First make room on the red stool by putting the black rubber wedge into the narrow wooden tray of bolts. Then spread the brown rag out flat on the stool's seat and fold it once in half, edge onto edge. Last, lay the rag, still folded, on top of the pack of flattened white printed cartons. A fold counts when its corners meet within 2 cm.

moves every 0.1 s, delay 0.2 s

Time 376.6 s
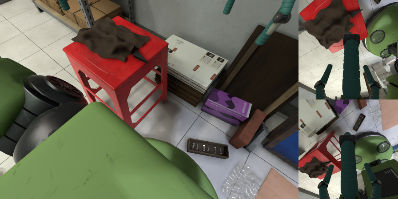C560 R553544319500600500576500435102e574501254 L464540339500600500576500435102e412500297

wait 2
L498501500500500499500
L496503501499499498500
L493505501499499497500
L491508502498499496500
L489511502498499495500
L488515503497499493500
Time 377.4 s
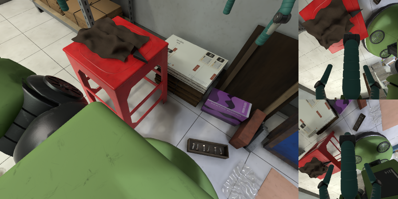C560 R553544319500600500576500435102e574501254 L463541339502600499576498435102e409503297

L487518503496499492500e481529504
L489522503496500491500e480535507
L492525502495502491500e481539509
L496528502495503490500e483541511
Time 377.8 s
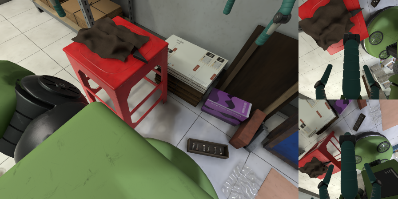C560 R553544319500600500576500435102e574501254 L459545340510599496576490436102e404511298

L501530502494505490500e486543514
L506531503495507490500e490546519
L512531502495509491500e495545523
L518531502496512492500e501543527
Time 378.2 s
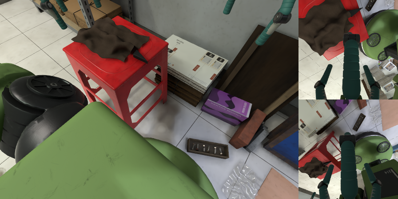C560 R553544319500600500576500435102e574501254 L458554341521597490572478435102e399525302

L524529500496514493500e506541530
L530526500498516494500e512539534
L534522499499517496500e517533536
L537518499501518498500e521526537
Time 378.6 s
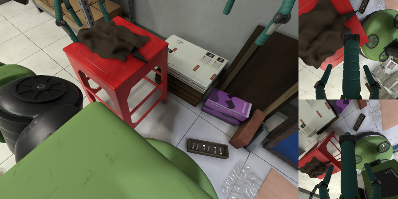C560 R553544319500600500576500435102e574501254 L463564341528594482561468427102e399539310

L538514498502519500500e524517536
L537511497504520501500e527510535
L536507497506520502500e529505533
L533504497508519503500e530502530
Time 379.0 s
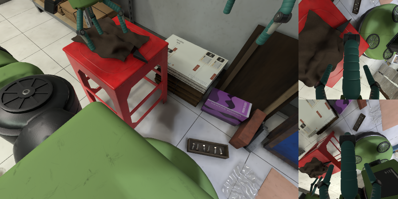C560 R553544319500600500576500435102e574501254 L473569341527594477546467418102e405544319

Re501499500 L531501497509517505500e529494527
L527499498510516506500e529488523
L524496499511515507500e527483520
L521494500512514508500e526478517
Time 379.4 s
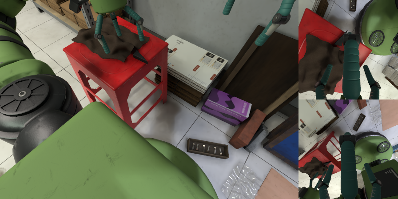C560 R553545319500600500576500435102e574501254 L485572340518596479527475407102e416545331

L516494500511512507500e522477512
L512494501510510507500e519479509
L509494501509508506500e517482507
L507494502508506505500e513485505
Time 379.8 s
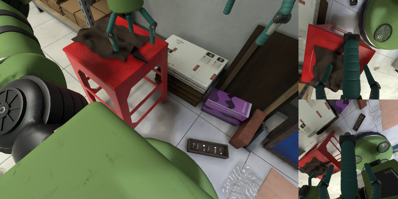C560 R553544319500600500576500435102e574501254 L492570340508599490514488402102e424538336

L505495502507504504500e510487503
L504496501505503503500e507490502
L502498501503502502500e505493501
hold
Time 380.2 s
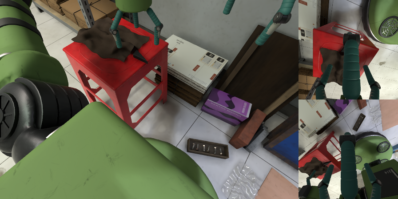C560 R553544319500600500576500435102e574501254 L494568340502600498508498400102e427534337

hold
L501500500
hold
hold
hold
